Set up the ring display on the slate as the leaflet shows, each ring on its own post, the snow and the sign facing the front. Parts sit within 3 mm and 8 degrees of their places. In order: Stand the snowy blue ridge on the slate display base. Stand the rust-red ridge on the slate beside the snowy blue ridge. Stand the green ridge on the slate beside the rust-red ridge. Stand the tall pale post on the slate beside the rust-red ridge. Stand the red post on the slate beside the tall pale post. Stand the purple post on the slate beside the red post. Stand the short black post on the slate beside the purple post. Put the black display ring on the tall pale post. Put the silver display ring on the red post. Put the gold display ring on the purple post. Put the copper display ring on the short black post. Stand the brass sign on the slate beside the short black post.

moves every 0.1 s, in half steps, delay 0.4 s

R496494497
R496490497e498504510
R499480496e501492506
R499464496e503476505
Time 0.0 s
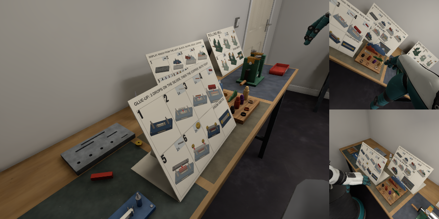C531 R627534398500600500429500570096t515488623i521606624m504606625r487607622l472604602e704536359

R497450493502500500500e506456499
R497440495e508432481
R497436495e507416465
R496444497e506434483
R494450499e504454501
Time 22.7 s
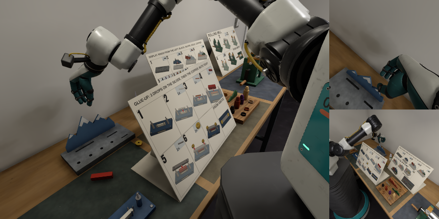C531 R430569385493600497412495547019t516531624i521564625m504565625r487564622l473566609e524481395

hold
Rt500499500m500501500
hold
R503496496
B500500497
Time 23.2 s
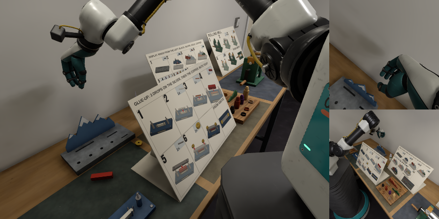C531 R429555384487599499413489549017t515531624i521563625m504563625r487564622l473566609e528474392

B499500489
B497501477
B495501465
B494501455
B493502445
B492502437
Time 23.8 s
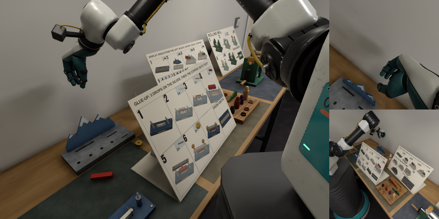C531 R430555386487599499414489550018t515530624i521564625m504564625r487564622l473566609e530474393

R501496496 B491502431
B490503426
B490503424
B491503424
B491502426
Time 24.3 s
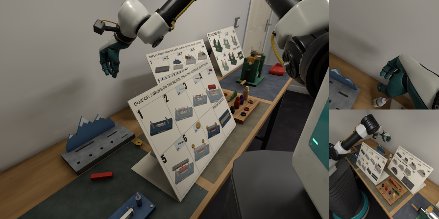C531 R457555412487599502426489567018t515530624i521564625m504564625r487564622l473566609e560474398

B491502429
B492502436
B492502443
B493502451
B495501463
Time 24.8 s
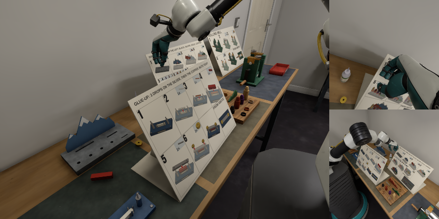C531 R498555435488599505446489584018t515530624i521564625m504564625r487564622l473566609e589474395

B497501474
B499500486
hold
hold
hold
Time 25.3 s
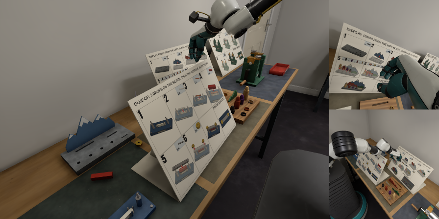C531 R534554445489599508465489593018t515530624i521564625m504564625r487564622l473566609e616474387

hold
hold
hold
hold
hold
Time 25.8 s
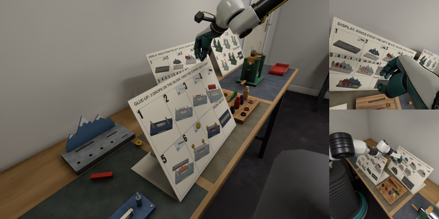C531 R536555446490599508467489594018t515530624i521564625m504564625r487564622l473566609e617474387

R509512498498494498500
R521530496497488495500
R534552495495480493500
R540564492496474491500
R543572488496472491500
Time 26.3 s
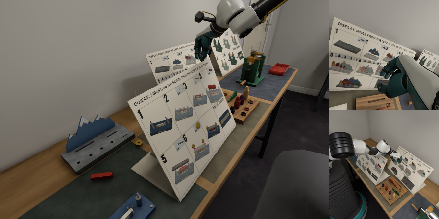C531 R537555446490599507465490593018t515530624i521564625m504564625r487564622l473566609e617475387

R544576484496470491500
R541576480496468491500
R535570477497470493500
R529562477499474496500
R523552478500478498500
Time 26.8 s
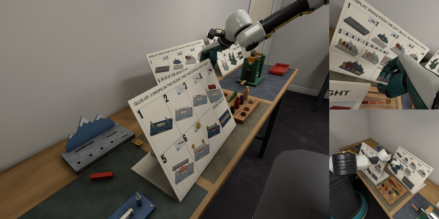C531 R547573444496600501445497583018t515530624i521564625m504564625r487564622l473566609e632493393

R515540485500484498500
R508528489500492500500
R503514495500496500500
hold
R498498498
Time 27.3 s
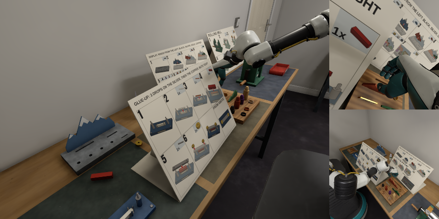C531 R554588440500600500429500570018t515530624i521564625m504564625r487564622l473566609e642509394

hold
hold
hold
hold
R498498500
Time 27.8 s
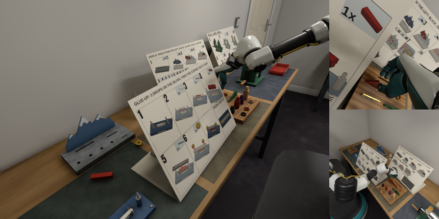C531 R555591439500600500427500568018t515530624i521564625m504564625r487564622l473566609e644513394

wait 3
R500496498
Rt499495501i499506502m500496498r500499500
Rt499483503i498520503m501485486r501489492l501495499
Rt500472502i496529501m501480468r502480475l505479487
Rt501464498i495534497m501487460r502477456l507472468
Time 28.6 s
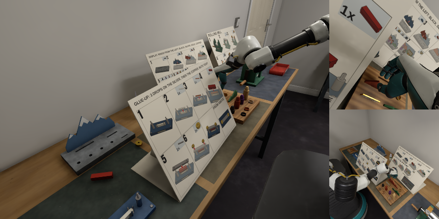C531 R555591439500600500427500568018t515530624i521564625m504564625r487564622l473566609e643513394

Rt501473496m501497468r502487458l505481458
Rm501499484r501497475l501495469
Ri499504499m501498493r500502488l499502485
Rm500499496l500500496
Rl500500496
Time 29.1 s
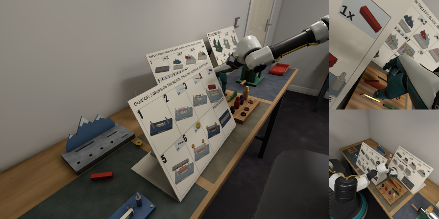C531 R555591439500600500427500568059t515497626i517598626m505544587r490539586l479540586e644513394

Rt500505501i500490502
Rt500511501i500488502
Rt500515501i500487501
Rt500513500i500489500
Rt500512500i500489500
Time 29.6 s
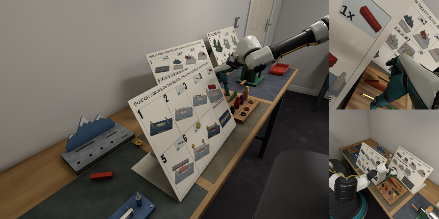C531 R555591439500600500427500568071t515488623i515606624m506544575r490540567l478539561e644513394

Rt500513500i500489500
Rt500513500i500489500
Rt500511500i500489500
Rt500509500i500488500
Rt500508500i500487500
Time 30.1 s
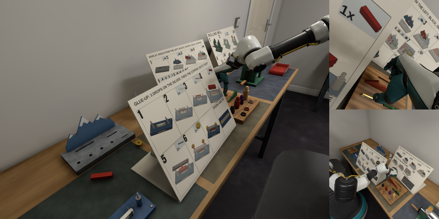C531 R555591439500600500427500568041t515508624i515585626m506544575r490540567l478539560e643513394

Rt500509500i500494500
Rt500502500
Rt500504499i500493498m500500499r500500499l501500499
Rt500504500i500497500m501500500
Rt500504499i500496499
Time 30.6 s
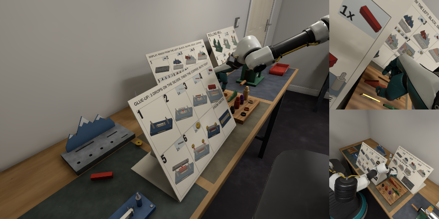C531 R555591439500600500427500568019t515522625i515569626m506543574r490540567l478539560e643513394

Rt500508498i501493498m500500498r500500498l500500498
R498498498t500501500i500501500m499500500r500500501l500500501
R498508498r500500501
R498520498500502500500
R498522498
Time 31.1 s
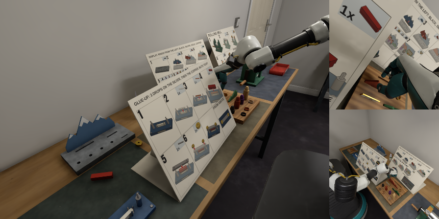C531 R555591439500600500427500568008t515530624i515562625m507543574r490540566l479539559e643513394

R498520498
R498514498
R499510496
R500504498
R500500498
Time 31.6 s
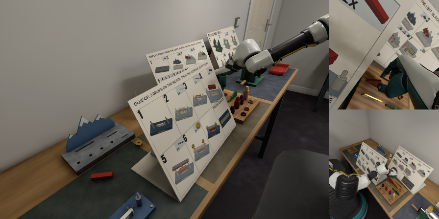C531 R555595439500600500427500569007t515531624i516563625m506544574r490540566l479539560e641511395

hold
Rt500504500i500496500
hold
Rt500504500i500496500
R498498498t499504500i500496500
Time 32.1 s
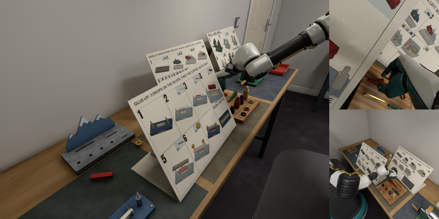C531 R555597439500600500427500569007t515531624i516563625m506544574r490540566l479539560e640511395

Ri500496500
Rt500504500i501496500
Rt500504500i500495500
Rt500502499i500498499l500500499
Rt501506498i501493497m500500499r500500498l500500498
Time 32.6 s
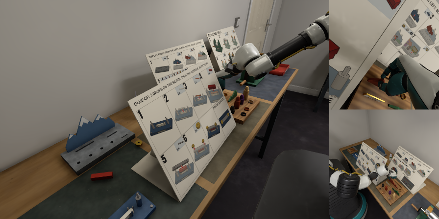C531 R555598439500600500427500569000t515536624i516557625m506543574r490540566l479539560e640511396

Rt501511496i502489495m501500497r500500497l500500497
Rt501512496i502488496r500500497
R498492498t501512496m500500497r500500497l501500497
R498486498m500500497r500500497
R500482498m500500497r500500497l501501498
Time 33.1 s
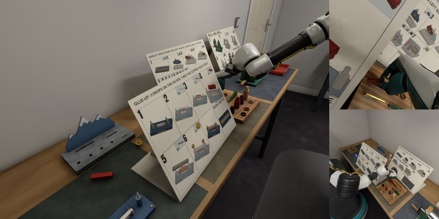C531 R555598439500600500427500569000t515538624i516555625m506544574r490540565l479540559e640511396

R500482498m500500497r500500497l500500498
R499480496
R499482496t502512496m500500497r500501497l500500498
R498484498
R498490498
